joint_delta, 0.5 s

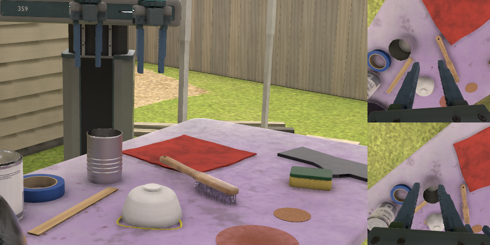R joints -20 140 175 0 -90 5, 724 74 258, 0 -1 -100, -26 97 0, 36. L joints 4 147 190 0 -90 11, 787 224 258, 0 0 -100, -26 97 0, 36. Torso joints 748. Camera 2162 264 465, -97 3 -23, 2 100 3

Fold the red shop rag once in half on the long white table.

R454486485501499418491 L534498497501500594491
